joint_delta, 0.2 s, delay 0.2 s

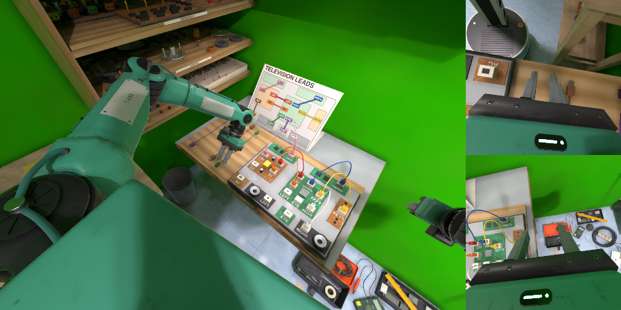R joints 105 59 -119 134 42 -73 -83, 537 -276 249, 63 -11 -77, -18 -98 0, 55. L joints 87 40 -123 78 112 -89 21, 522 349 74, -60 10 -80, 18 98 -1, 23. Torso joints 757. Base. Head 32 50. Camera 121 42 703, 54 34 -77, 53 -85 0

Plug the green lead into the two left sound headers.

R499500500501499499501500 L432429488319538371400503 B500500500 E500500
